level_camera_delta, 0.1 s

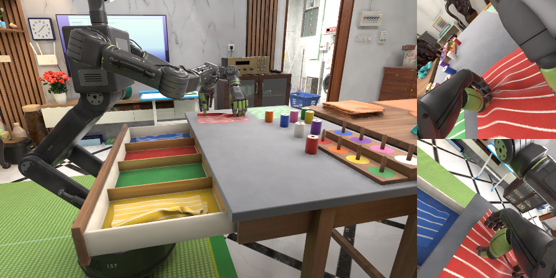R -30 263 1169, 0 100 0, -19 0 98, 54, tips 15 12 124, 21 81 125, 4 81 126, -12 82 122, -28 83 109. L 128 287 1166, 0 100 0, -19 0 98, 1, tips 17 -42 122, 21 -57 124, 4 -59 124, -13 -56 122, -28 -58 109. Base. Camera 1041, -1 33 94, 100 2 0

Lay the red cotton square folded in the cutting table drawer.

R500500500500500500499t500500500i500500500m500501500r500501500 L498497508501500501499t500495498i500502500m500502499r500501500l500500500 B500500500
